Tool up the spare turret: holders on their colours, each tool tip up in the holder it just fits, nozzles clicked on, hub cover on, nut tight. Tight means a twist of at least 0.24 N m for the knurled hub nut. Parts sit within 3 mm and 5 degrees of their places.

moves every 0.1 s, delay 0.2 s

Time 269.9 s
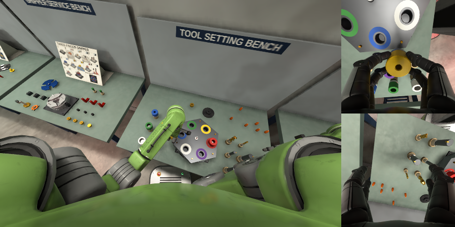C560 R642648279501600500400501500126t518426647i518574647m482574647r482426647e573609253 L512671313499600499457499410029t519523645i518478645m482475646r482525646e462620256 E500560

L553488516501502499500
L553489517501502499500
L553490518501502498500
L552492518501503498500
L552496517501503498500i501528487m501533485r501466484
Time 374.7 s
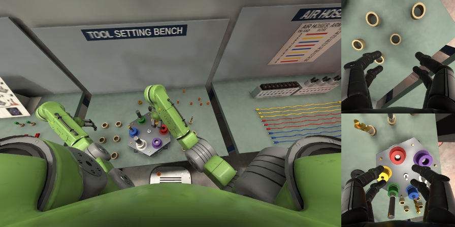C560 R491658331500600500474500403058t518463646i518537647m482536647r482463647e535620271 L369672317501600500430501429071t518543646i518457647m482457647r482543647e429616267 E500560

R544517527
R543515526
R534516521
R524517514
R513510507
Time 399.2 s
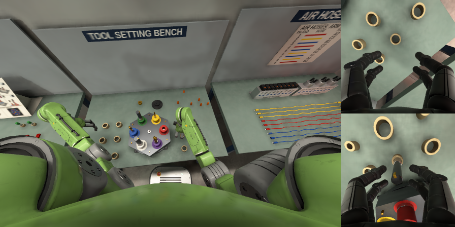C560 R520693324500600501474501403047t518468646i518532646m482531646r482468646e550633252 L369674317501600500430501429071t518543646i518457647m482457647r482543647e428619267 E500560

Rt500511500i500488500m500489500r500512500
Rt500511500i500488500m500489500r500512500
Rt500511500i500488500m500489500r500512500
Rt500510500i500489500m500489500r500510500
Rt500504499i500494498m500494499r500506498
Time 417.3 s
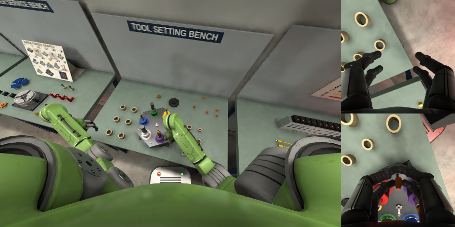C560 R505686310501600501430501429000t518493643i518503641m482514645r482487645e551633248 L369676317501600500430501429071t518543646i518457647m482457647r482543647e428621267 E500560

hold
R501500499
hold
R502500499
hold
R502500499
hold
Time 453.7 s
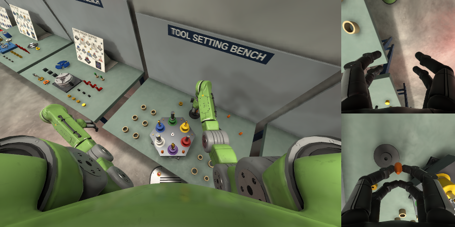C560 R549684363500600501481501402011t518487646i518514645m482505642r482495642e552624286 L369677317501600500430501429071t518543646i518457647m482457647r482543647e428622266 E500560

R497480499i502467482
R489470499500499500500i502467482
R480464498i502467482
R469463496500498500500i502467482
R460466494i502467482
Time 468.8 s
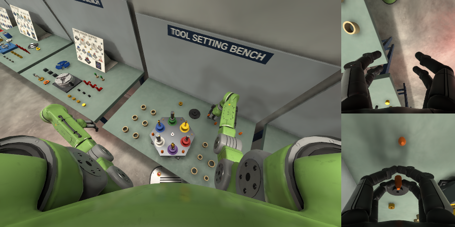C560 R580696359484599507463501407000t518493643i518503641m482514645r482486645e564628282 L369677317501600500430501429071t518543646i518457647m482457647r482543647e428623267 E500560

R475494497500481500500
R476494497500481501500
R476493497500481501500
R475493498500481500500
R475493498499481500500
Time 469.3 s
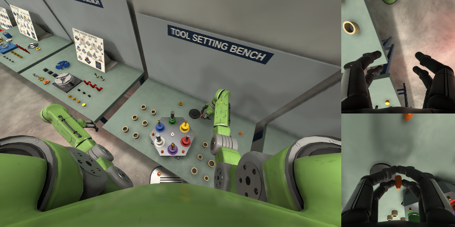C560 R567694358483598502496501400000t518493643i518503641m482514645r482486645e561627282 L369677317501600500430501429071t518543646i518457647m482457647r482543647e428623267 E500560

R476492498499481500500
R475492497500480501500
R475493497500480501500
R475493497500481500500m500469482
R475492498500481500500
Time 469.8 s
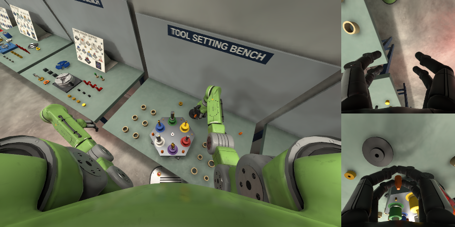C560 R552689356484598495536501407000t518493643i518503641m482513645r482486645e555625283 L369677317501600500430501429071t518543646i518457647m482457647r482543647e428623266 E500560

R474492498500481501500
R474492498500481501500
R475492498500481501500
R475493497500481500500
R475495497500481500500
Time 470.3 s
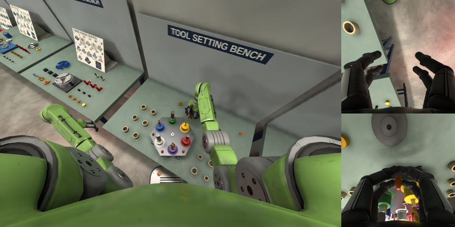C560 R538686355486598489567501426000t518493643i518503641m482513645r482486645e550622286 L369677317501600500430501429071t518543646i518457647m482457647r482543647e428623266 E500560

R476498497500482501500
R483506497500487501500
R492512498500494500500
R498509499
hold
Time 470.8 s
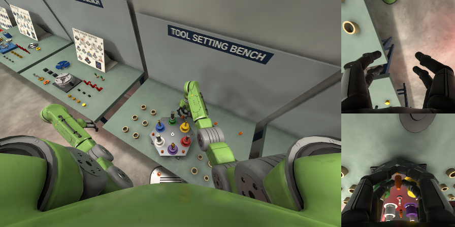C560 R526686354491598485586501449000t518493643i518503641m482513645r482486645e545620288 L369677317501600500430501429071t518543646i518457647m482457647r482543647e428623267 E500560

hold
R501499499
hold
hold
hold
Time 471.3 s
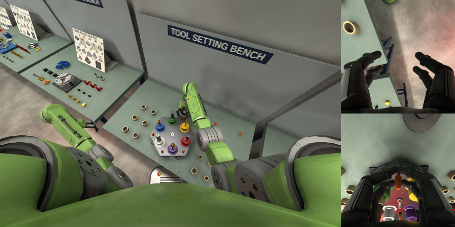C560 R526688354491598485586501450000t518493643i518503641m482513645r482486645e545621288 L369677317501600500430501429071t518543646i518457647m482457647r482543647e428623266 E500560

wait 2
R503502500
R504505500
R502506498
R500506496
R499504497
hold
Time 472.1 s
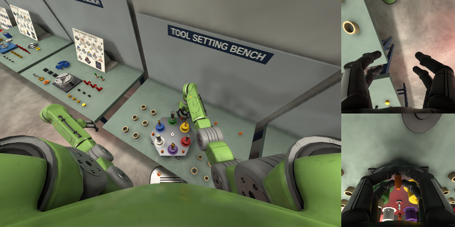C560 R526690354491598485586501450000t518493643i518503641m482513645r482486645e545621288 L369677317501600500430501429071t518543646i518457647m482457647r482543647e428623266 E500560

R500503497r500531483
hold
hold
hold
R502504500
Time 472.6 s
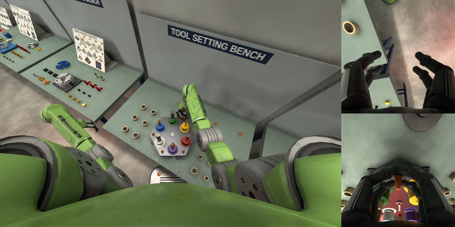C560 R526691354490598485586501450000t518493643i518503641m482513645r482486645e545622288 L369677317501600500430501429071t518543646i518457647m482457647r482543647e428623267 E500560

R502508501
R503510500
R503510500
R503509500m500469483
R503506500
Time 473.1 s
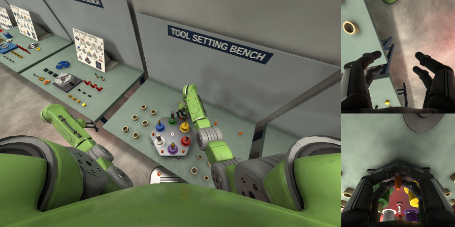C560 R526693355490598485586501450000t518493643i518503641m482513645r482486645e545622290 L369677317501600500430501429071t518543646i518457647m482457647r482543647e428623267 E500560

R502501500
R502497500
R502497500
hold
R502497500501499500500
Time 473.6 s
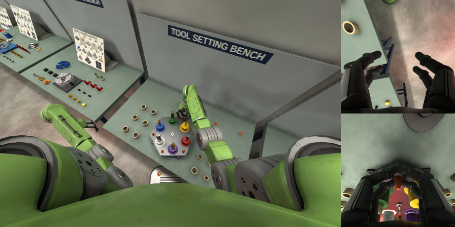C560 R526692354490598485586501450000t518493643i518503641m482513645r482486645e545622289 L369677317501600500430501429071t518543646i518457647m482457647r482543647e428623267 E500560

hold
hold
hold
hold
hold
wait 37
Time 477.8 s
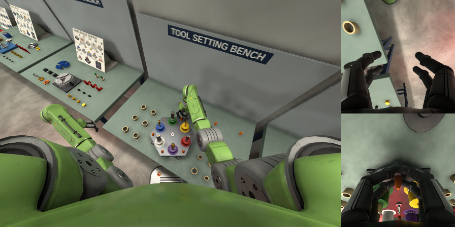C560 R526692354490598485587501450000t518493643i518503641m482513645r482486645e545622288 L369677317501600500430501429071t518543646i518457647m482457647r482543647e428623266 E500560

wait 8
R502499500t500511494i500484491m500472485r500529485
Rt500499499i500499499m500487494r500514494
Rt500484503i500518504m500507500r500493500
R503496500t500478503i500526505m500516501r500485501
R504485499500501500500t500481503i500524505m500518501r500483501
R507475498500503500500
R521474494501507500500m500505501r500495501
R536479489501512499500
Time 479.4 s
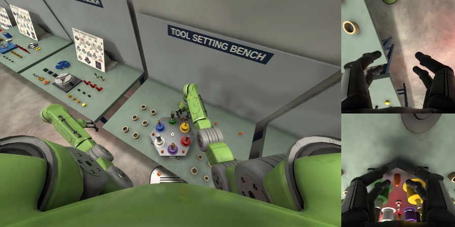C560 R527688354490598486586501449038t518472646i518526646m482528646r482472646e545622287 L369677317501600500430501429071t518543646i518457647m482457647r482543647e428623266 E500560

R547487486501516499500r500501500e516498482 Le500501501
R553493485501518498500
R554498485501519498500
R554502485501518498500
R554504486500518498500
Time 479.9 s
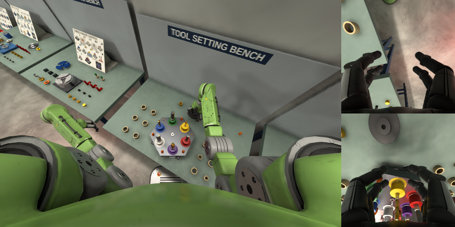C560 R549681349489599492570502428043t518470646i518529647m482530647r482470647e553622278 L369678317501600500430501429071t518543646i518457647m482457647r482543647e428624267 E500560

R553506487500518498500
R553509486501519497500
R552509487501519497500
R552509487500518497500
R552508487500518497500
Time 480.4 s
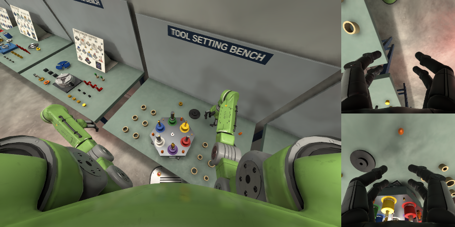C560 R578684341490599497540502409043t518470646i518529647m482530647r482470647e560624271 L369678317501600500430501429071t518543646i518457647m482457647r482543647e428624267 E500560

R552508487500518497500
R552508488500518497500
R553509488500518497500
R553510488500518497500
R553511487500518496500
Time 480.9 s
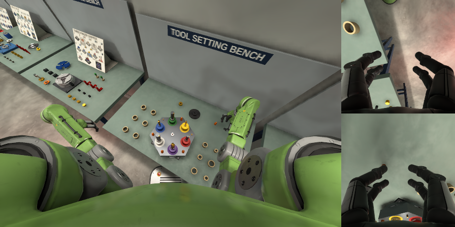C560 R606689335493600500507501400043t518470646i518529647m482530647r482470647e568626271 L369677317501600500430501429071t518543646i518457647m482457647r482543647e428624267 E500560

R553511486500519496500
R552512486500518497500
R548514487500517497500
R538515490500513497500
R526515493500509498500
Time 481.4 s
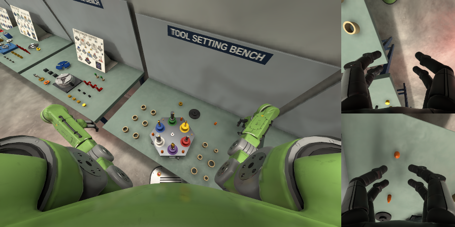C560 R637696328498600501470501405043t518470646i518529647m482530647r482470647e583625275 L369677317501600500430501429071t518543646i518457647m482457647r482543647e428624267 E500560

R513509496
R503502498500501499500
hold
hold
hold
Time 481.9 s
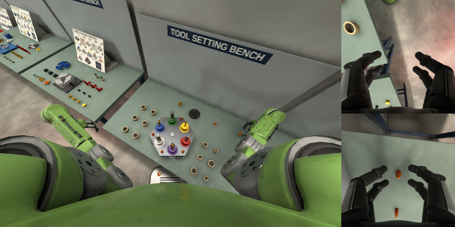C560 R644700326500600501462501407043t518470646i518529647m482530647r482470647e587624276 L369677317500600500430501429071t518543646i518456647m482457647r482543647e428624267 E500560

hold
R500500500
hold
hold
hold
R499511499
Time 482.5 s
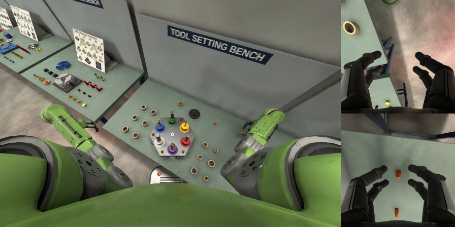C560 R644701326500600501462501407043t518470646i518529647m482530647r482470647e587624276 L369677317500600500430500429071t518543646i518457647m482457647r482543647e428624267 E500560

R499521498
R500523498
R499519499
R499511499
hold
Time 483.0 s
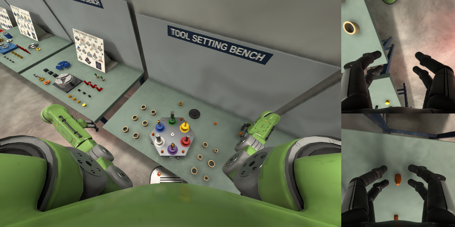C560 R644709326500600501462500407043t518470646i518529647m482530647r482470647e589625277 L369677317501600500430501429071t518543646i518457647m482457647r482543647e428624267 E500560

hold
hold
hold
hold
R500500500t500505500i500494500m500494500r500505500
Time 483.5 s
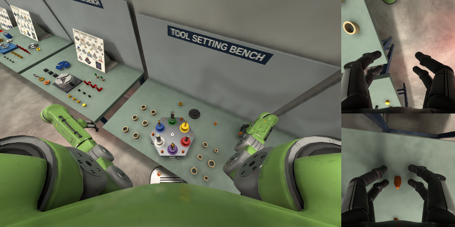C560 R644711326500600501462501407043t518470646i518529647m482530647r482470647e589625278 L369677317500600500430501429071t518543646i518457647m482457647r482543647e428624267 E500560

R500501501t500511500i500489500m500489500r500511500
Rt500512500i500488500m500488500r500512500
Rt500512500i500488500m500488500r500512500
Rm500491500r500509500
Rt500506498i500490497m500490497r500510497
Rt500513494i500479490m500479490r500521491
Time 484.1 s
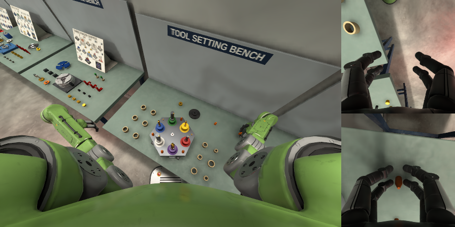C560 R644711326500600501462501407016t518484646i518516647m482517647r482483647e589625278 L369677317500600500430501429071t518543646i518457647m482457647r482543647e428624267 E500560

Rt500520489i500470482m500468481r500532482
Rt500518490i500474484m500467481r500533481
Ri500479487
hold
hold
hold
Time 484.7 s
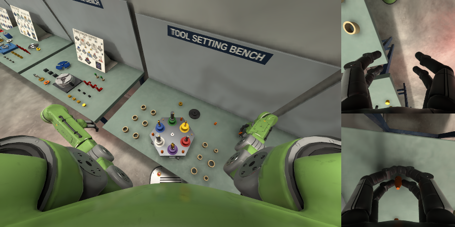C560 R644711326500600501462501407000t518493643i518503641m482513645r482486646e589625278 L369677317500600500430501429071t518543646i518457647m482457647r482543647e428624267 E500560

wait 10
R496491500t500513493i500483490m500471484r500529484
R490482503500499500500
R477478507500497500500t500515492i500480488m500469482r500532482
R464479510500496500500m500468482
R454481512500495500500i500479488
R449483512500494500500
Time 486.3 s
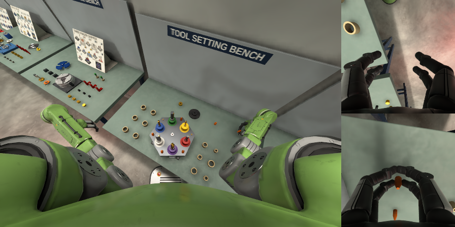C560 R634703329500600501466501406000t518493643i518503641m482513645r482486646e581627275 L368677317500600500430500429071t518543646i518457647m482457647r482543647e427624267 E500560

R447484510500494501500
R447486507500494501500i500479487
R447488504500494501500
R447490501500494501500
R447491499499494501500
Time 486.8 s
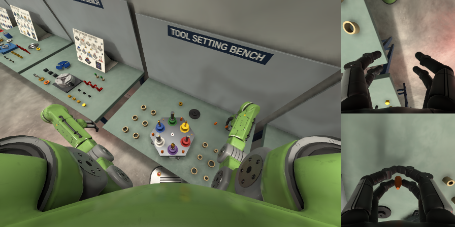C560 R609695334501600502475502403000t518493643i518503642m482513645r482486646e569630270 L369678317500600500430500429071t518543646i518457647m482457647r482543647e428624267 E500560

R447491497499494501500
R447490493500494501500
R447491490500494502500
R447492487500494502500
R448492485500494501500
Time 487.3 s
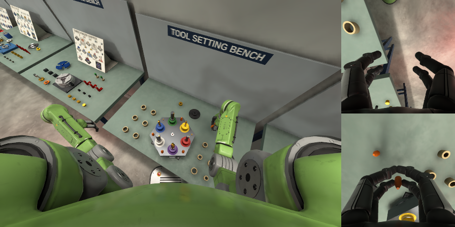C560 R580690333501600501486502401000t518493643i518503642m482513645r482486646e557631260 L369678317500600500430500429071t518543646i518457647m482457647r482543647e428624267 E500560

R449491483500494501500
R451491481499495501500
R457494481499495501500
R466499483499496501500
R480507489500498502500
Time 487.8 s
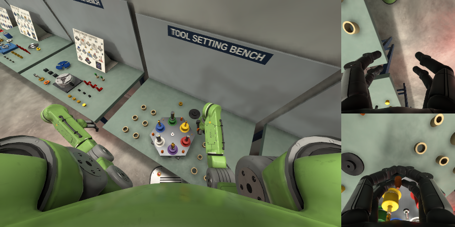C560 R551685323501600501498501400000t518493643i518503642m482513645r482486646e552631246 L369678317501600500430501429071t518543646i518457647m482457647r482543647e428624267 E500560

R491513494500499502500
R498510498
hold
R501500499
hold
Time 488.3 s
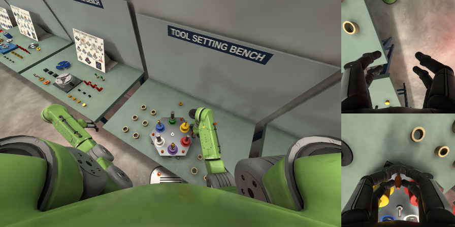C560 R545689321500600501500501400000t518493643i518503642m482513645r482486646e552632244 L369678317501600500430501429071t518543646i518457647m482457647r482543647e428624267 E500560

hold
hold
hold
R502499499
hold
hold
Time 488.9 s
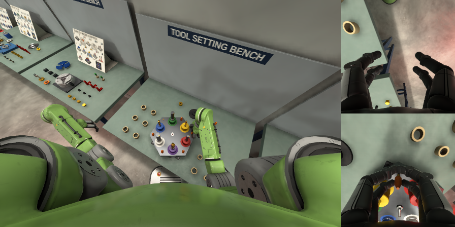C560 R545689320500600501500501400000t518493643i518503642m482513645r482486646e553632244 L369678317501600500430501429071t518543646i518457647m482457647r482543647e428624267 E500560

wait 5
R502501498
R502503498
R500505499
R499506500
hold
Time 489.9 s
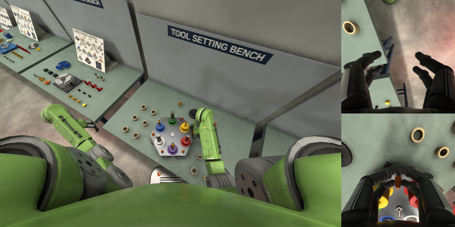C560 R545690320500600501500501400000t518493643i518503642m482513645r482486646e553632243 L369678317501600500430501429071t518543646i518457647m482457647r482543647e428624267 E500560

R500501499
hold
hold
hold
R501501499
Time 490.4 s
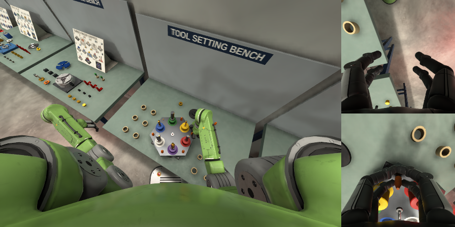C560 R545691320500600501500501400000t518493643i518503642m482513645r482486646e553633244 L369678317501600500430501429071t518543646i518457647m482457647r482543647e428624267 E500560

R502505499
R502508499
R502510499r500532482
R502511499
R502510499
R502506499
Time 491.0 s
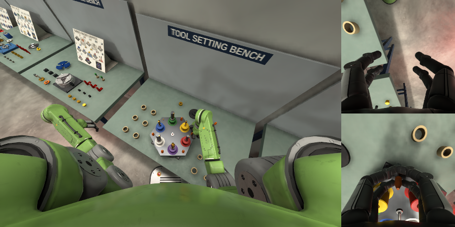C560 R545693321499600501500501400000t518493643i518503642m482513645r482486645e553633244 L369678318501600500430501429071t518543646i518457647m482457647r482543647e428624267 E500560

R501502499r500531483
R501498499
R501497500
hold
hold
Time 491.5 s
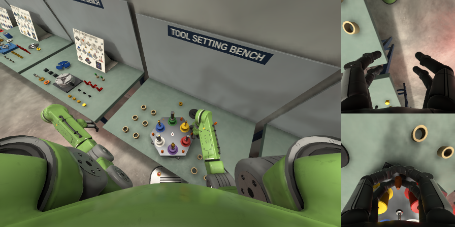C560 R545693320499600501500501400000t518493643i518503642m482513645r482486645e553633243 L369678317501600500430501429071t518543646i518457647m482457647r482543647e428624267 E500560

hold
hold
hold
hold
hold
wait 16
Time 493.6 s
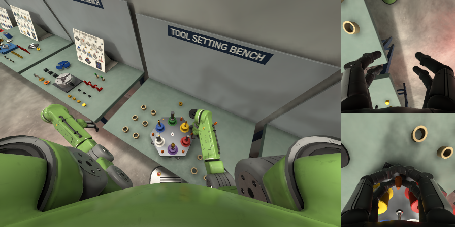C560 R545693320500600501500501400000t518493643i518503642m482514646r482486645e553633243 L369678317501600500430501429071t518543646i518457647m482457647r482543647e428624267 E500560

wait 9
R501499499
Rt500510494i500485491m500474486r500526486
R501498499t500495500i500504500m500492496r500507496
R501496499t500481503i500522504m500511500r500488500
R503491500t500478504i500527505m500516501r500484501
R506488501m500518501r500482501
R517494503m500511501r500490501
R529501508m500503500
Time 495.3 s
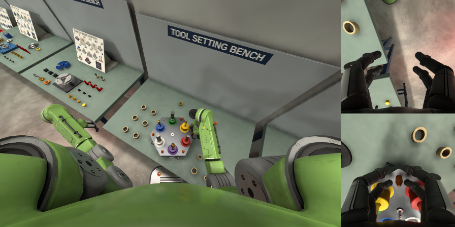C560 R546690321500600501500501400032t518474646i518523646m482524646r482476646e553633243 L369678317501600500430501429071t518543646i518457647m482457647r482543647e428624267 E500560

R538504515r500500501
R542505521r500501500
R541505524r500501500
R540505527
R539506529
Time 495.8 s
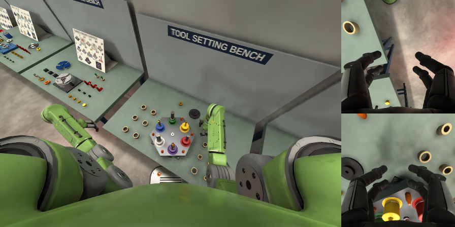C560 R565692330499600501500501400044t518470647i518530647m482530646r482470646e554633254 L369678317501600500430501429071t518543646i518457647m482457647r482543647e428624267 E500560

R539507529
R538509528
R535511525
R527513519
R518514513
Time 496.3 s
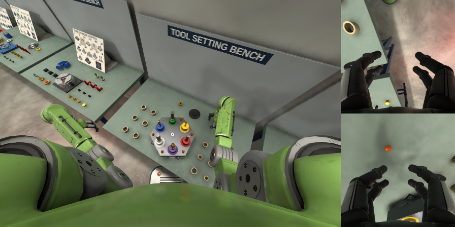C560 R584696344499600500500500400044t518470647i518530647m482530646r482470646e560631269 L369678317501600500430501429071t518543646i518457647m482457647r482543647e428624267 E500560

R509509506
hold
hold
hold
hold
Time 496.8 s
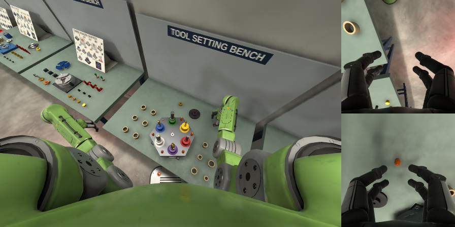C560 R591700349499600501500501400044t518470647i518530647m482530646r482470646e564630277 L369677317501600500430501429071t518543646i518457647m482457647r482543647e428624266 E500560

hold
hold
R500500500
hold
hold
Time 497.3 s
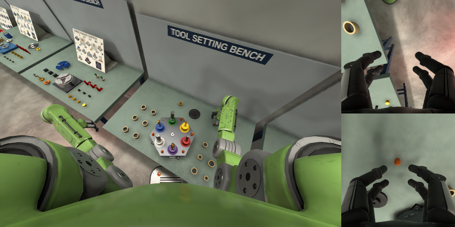C560 R591700349500600501500501400044t518470647i518530647m482530646r482470646e564630277 L369677317501600500430501429071t518543646i518457647m482457647r482543647e428624267 E500560

hold
R500511499
R500522499
R500523500
R501519501
R500511500
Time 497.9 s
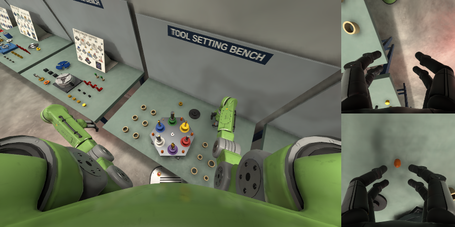C560 R590707349500600501500501400044t518470647i518530647m482530646r482470646e565631279 L369677317501600500430501429071t518543646i518457647m482457647r482543647e428624267 E500560

hold
hold
hold
hold
hold
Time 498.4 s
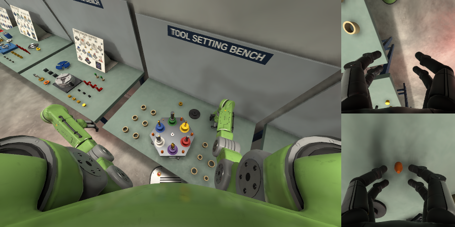C560 R590711350500600501500501400044t518470647i518530647m482530646r482470646e565631279 L369677317501600500430501429071t518543646i518457647m482457647r482543647e428624266 E500560

hold
hold
R501501498t501507499i500494500m500495500r500505500
R502501497t501512499i500489500m500489500r500511500
R502501497t500513500i500488500m500488500r500512500
Rt500512500i500488500m500488500r500512500
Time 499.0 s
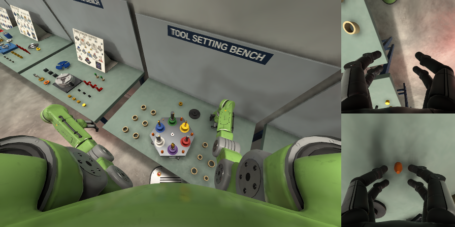C560 R591711350500600501500501400038t518473647i518527647m482528646r482472646e565631279 L369677317501600500430501429071t518543646i518457647m482457647r482543647e428624267 E500560

Ri500489500m500488500r500511500
Rt500506498i500490497m500491497r500509497
Rt500514493i500479490m500481491r500519491
Rt500522488i500468482m500473484r500528484
R500498499t500524487i500468481m500475485r500525485
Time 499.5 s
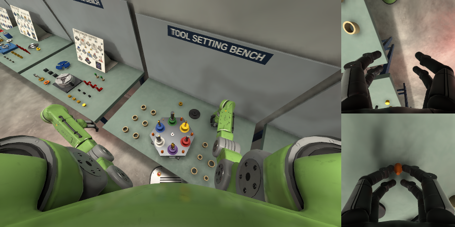C560 R591711349500600501500501400013t519486646i518514647m482508644r482492644e565631279 L369678317501600500430501429071t518543646i518457647m482457647r482543647e428624267 E500560

R498491498t500524488i500467481m500477487r500523487
R493484496500502500500
R480480493500506500500
R465480491500509500500i500466481
R456482496500511500500
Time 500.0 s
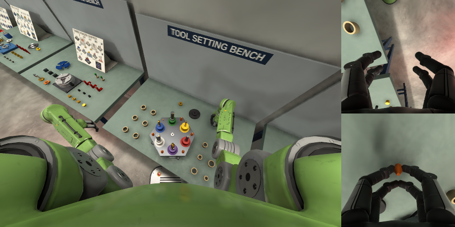C560 R588707348500600501497501400011t519487646i518514646m482505642r482495642e564632277 L369677317500600500430500429071t518543646i518457647m482457647r482543647e428624266 E500560

R452485503500512500500
R452487513499513500500
R454488520499513501500
R454489523500513501500
R454490524500513501500
